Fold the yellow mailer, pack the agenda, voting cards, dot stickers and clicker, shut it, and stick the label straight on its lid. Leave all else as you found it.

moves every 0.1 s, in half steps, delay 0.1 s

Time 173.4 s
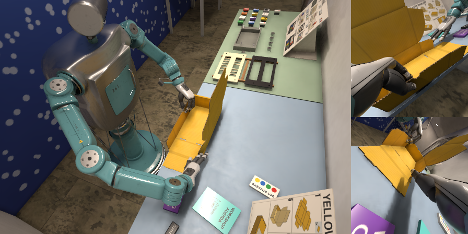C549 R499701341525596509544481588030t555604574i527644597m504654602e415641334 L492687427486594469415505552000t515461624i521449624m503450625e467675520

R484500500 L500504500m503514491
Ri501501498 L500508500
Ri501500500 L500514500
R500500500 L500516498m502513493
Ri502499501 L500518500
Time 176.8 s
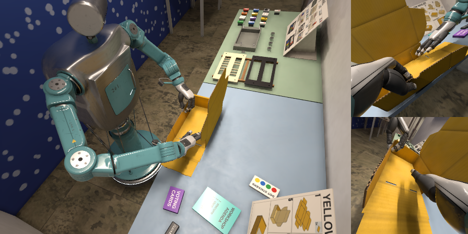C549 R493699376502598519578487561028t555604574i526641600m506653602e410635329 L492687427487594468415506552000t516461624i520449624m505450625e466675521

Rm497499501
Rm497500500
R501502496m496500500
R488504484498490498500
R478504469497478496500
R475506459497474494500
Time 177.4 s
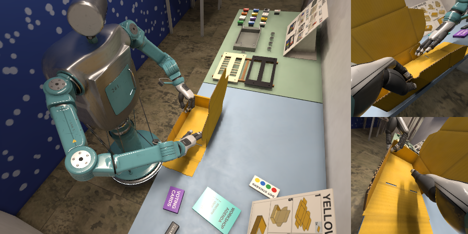C549 R492699376502598519576486563028t555604574i526641600m504651603e409636329 L492687427487594468415506552000t516461624i520449624m505450625e466675521

R481506455497474494500
R490506452499476494500
R498504451499476494500m500501500
R504504450497478494500m501502499
R504504454497482494500
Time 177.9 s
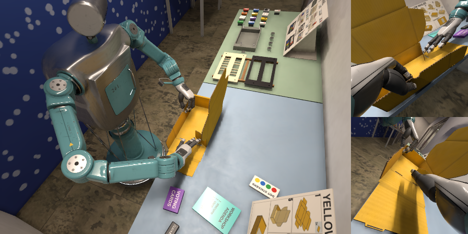C549 R488700364504598518559483579028t555604574i526641600m503652603e406639329 L492687427487594468415506552000t516461624i520449624m505450625e466675521

R477500471m501501499e485490490 Lt503467483m500512493
R447494487498500502500m501500500
R434488496496504503500
R432488497498504504500 Lm502510495
R432488495498504504500
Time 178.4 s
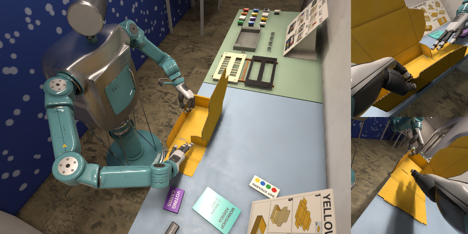C549 R478698357505599515553485583029t555604574i526641600m504653602e395635324 L492687426487594468415506553000t515461624i520449624m503450625e466675521

R430490493498506504500
R430494493498508504500 Lm500512493
R430498493499510504500
R432500493499512504500
R434500496499512504500 Lt502467483m499513492
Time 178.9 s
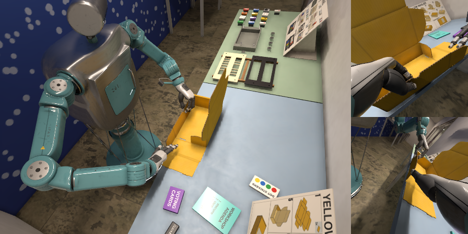C549 R459697356504599512560488579029t555604574i526641600m504653602e376630320 L492687427487594468415506552000t516461624i520449624m506450625e466675521

R436502508497512506500
R443504523497510506500
R457506539497508506500 Lm500511494
R476508549499506506500
R505508557
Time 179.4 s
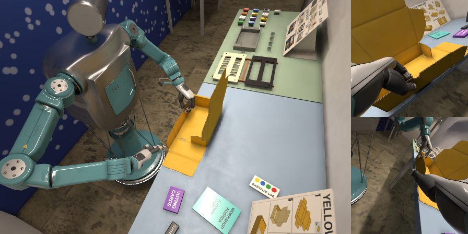C549 R444697361500600510567493574029t555604574i526641600m504653602e366625320 L492687427487594468415506552000t515461624i520449624m503450625e466675521

R527508556e541514497 Lm502510495
R532502532500500500500
R528498502
R531494480499498504500
R538490473499496508500 Lt502468484m501512493
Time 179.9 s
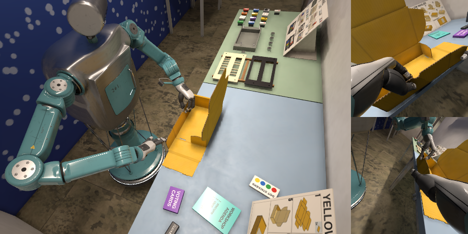C549 R449698369499600510568493573029t555604574i526641600m504653602e373628320 L492687427487594468415506552000t515461624i520449624m504450625e466675521

R545488475499494508500
R549488482497496508500 Lm501511494
R554488491497496508500m497501499 Lm503508496
R555486499497494510500
R553484509495492509500m497501498
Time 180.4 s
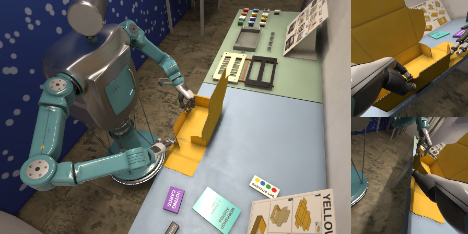C549 R460695364492599508565499576028t555604574i526641600m506653603e385630321 L492687426487594468415506552000t514461624i520449624m502450625e466675520

R550484516491490511500 Lm501511494
R546486522491490511500
R541486527491488511500
R536484533488486513500m499502498e571486525 Lm503508496
R531484538488486515500
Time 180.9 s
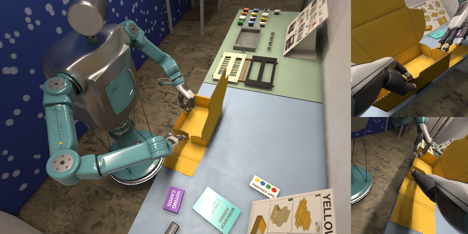C549 R472691368482598500557511582028t555604574i526641600m503652602e403630325 L492687426487594468415506552000t515461624i520449624m502450625e466675520

R525486545488484513500
R514488550488484513500m501500500 Lm502510494
R505492541491486509500m501499501
R498494528493490505500i501503495
R496498514i502504495 Lt501468484m501511494
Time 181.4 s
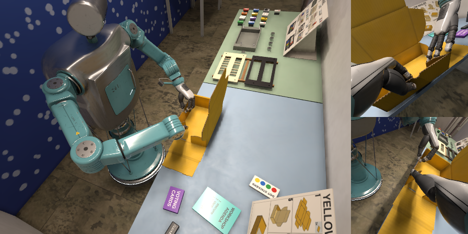C549 R477687379472595487543525587029t555604574i526641601m504654601e419627333 L492687427487594468415506552000t515461624i520449624m504450625e466675521

Ri502504494
Ri502504494
Ri502503494 Li499517491m503509495
Ri502503494
Ri502503493
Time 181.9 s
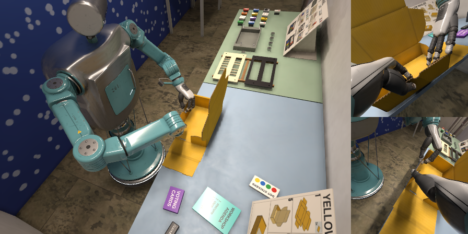C549 R476687381471594485541527587029t555604574i526642599m504653602e420627333 L492687427487594468415506552000t515461624i520449624m502450625e466675521

Ri501503493 Li498516492m501512493
R500502500i501503493 L498514498
R498500502i501502495 L498508498
R498500502i501501498 L498502500i497515493m503509495
R498500502i501500500 L498498500
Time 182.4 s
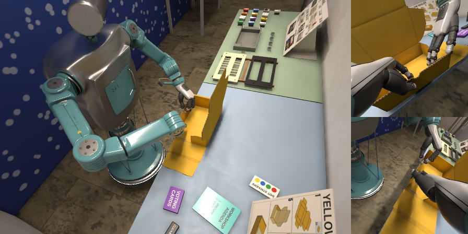C549 R476687381471594485541527587031t555604574i527646591m504653602e420627333 L492687427486594469415505552000t515461624i523449624m502450624e467675520

R494500501500502500500i501500501 L498496498500502500500t500468484i496513494m502510495
R492500503500504500500i500500502 L500494498500504500500i494510496m500514493
R490500503500506500500i500499502 L500496500500506500500i495511495m500516491
R489502505500506500500i500499503 L502500500500508500500t503470485i499518491m502515491
R489502505500506502500i500499503 L500502500500508500500i499519490m501516490
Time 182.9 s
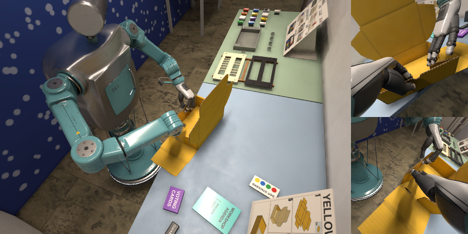C549 R474686381471595486544526586031t555604574i527646592m504653602e418627332 L492686427485594469416505554000t513460623i520448625m504447626e467675520

R489502505500506502500i500499503 L500502500500506502500
R489500505500506500500i500498502 L500502500500506502500
R489500505500506500500i500498502 L502500500500508500500t503469484i498516492
R492500503500504500500
R496502501i500499501
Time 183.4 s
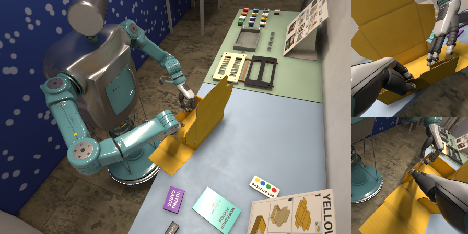C549 R471686383469594488549527583030t555604574i527643596m504653602e416627331 L492686427483594470420504560000t514460624i522449624m505448625e469673522

Ri500499501 L500504500
Ri500499501 L500508500
L498510500
L498512500
L498514500
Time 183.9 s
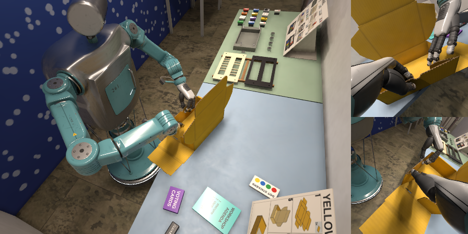C549 R471687383469594488549527583029t555604574i526642597m504653602e416627330 L492687427483594470421505560000t514460624i522449624m505448625e468674522

Lt504469485i498515493m501516491
Ri501501500
Li499516492
Li501520490m502514493
R494500499502508498500i501501499
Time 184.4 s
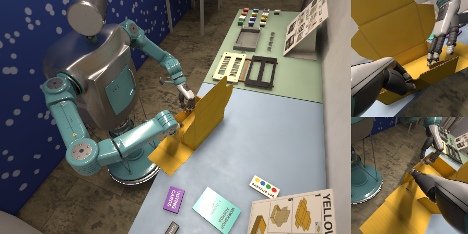C549 R471687383469594488549527583030t555604574i527643597m504653602e416627330 L492687426483594470421506561000t512460624i518449624m502448625e468674522

R480502497502520498500i501500500e468494480 Li500518491m501515492
R469504492502528496500i501501499 Lt503468484i499515492m498519488
R467506488505530495500 Lm497520487
R466508482507528491500 Lt504468484m499518489
R467512474507522489500 Li499516491m501515491
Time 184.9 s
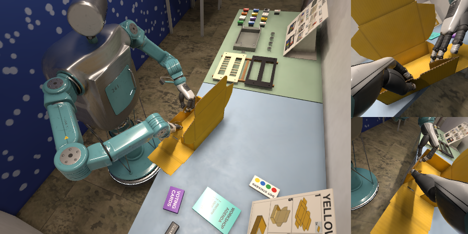C549 R464688381471596497566522572030t555604574i527644596m504653602e403627324 L492687426483594470421505561000t513461624i520450624m504448625e468674522

R466516469506518487500
R462518469506514485500i500501499
R459518475508512485500 Lt505468484i498513494
R458516481508512485500 Li497512495
R462516483506508487500 Lt505468484i497510495
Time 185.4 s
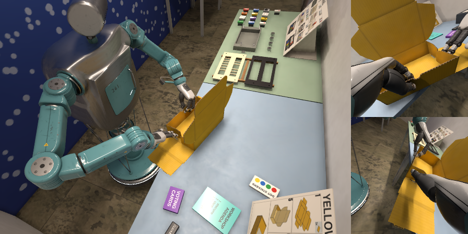C549 R455692375485599506578508562031t555604574i527645595m504653602e382627320 L492687427483594470421505561000t514461624i525450624m504448625e468674522

R466514482504502486500
R467516478502496482500 Lt506469484i498514493
R457520472505490476500
R451526470505488474500 Li497512495
R449530469505488472500 Lt506469484i496510496
